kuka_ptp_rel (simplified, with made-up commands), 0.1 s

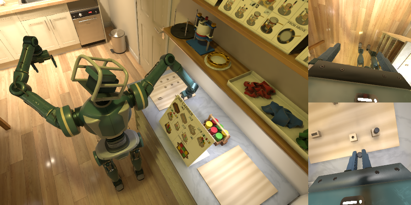R joints 123 55 109 94 86 64 -148, 132 -653 71, 42 1 -91, 2 -100 0, 14. L joints 114 35 -85 65 100 -115 33, 530 262 418, 0 0 -100, 0 -100 0, 110. Torso joints 472. Base. Camera -657 35 1274, 55 -28 -79, -44 -90 1

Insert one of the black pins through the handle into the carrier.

R: PTP_REL {A1 -3.31, A2 -0.67, A3 0.57, A4 -0.98, A5 -2.57, A6 -2.75, A7 2.78}
R: GRIP(0.4)
